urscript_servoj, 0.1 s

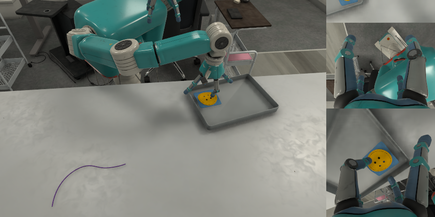R joints 113 31 -69 54 -83 102 80, 608 -89 62, -1 1 -100, -85 52 1, 55, tips 0 -34 123, 92 0 112, 0 34 123, -93 0 112. L joints 140 23 -56 70 -60 115 2, 351 -49 262, 0 0 -100, 0 -100 0, 126, tips 0 73 123, 73 0 123, 0 -73 123, -73 0 123. Torso joints 160. Camera 885 -661 621, -45 51 -74, 76 65 -1
servoj([1.9759, 0.5437, -1.2064, 0.9402, -1.4495, 1.7796, 1.3932]) # right
rq_move(143) # right
set_thumb([0.000, -0.034, 0.123]) # right
set_index([0.092, 0.000, 0.112]) # right
set_middle([0.000, 0.034, 0.123]) # right
set_ring([-0.093, 0.000, 0.112]) # right
servoj([2.4363, 0.3993, -0.9743, 1.2255, -1.0385, 2.0134, 0.0346]) # left
rq_move(0) # left
set_thumb([0.000, 0.073, 0.123]) # left
set_index([0.073, 0.000, 0.123]) # left
set_middle([0.000, -0.073, 0.123]) # left
set_ring([-0.073, 0.000, 0.123]) # left
set_torso([0.160])

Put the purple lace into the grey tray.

servoj([2.0142, 0.5735, -1.1936, 0.9346, -1.4294, 1.8271, 1.3791]) # right
rq_move(142) # right
set_index([0.096, 0.000, 0.108]) # right
set_middle([0.000, 0.035, 0.123]) # right
set_ring([-0.096, 0.000, 0.109]) # right
servoj([2.4364, 0.3987, -0.9747, 1.2245, -1.0389, 2.0134, 0.0339]) # left
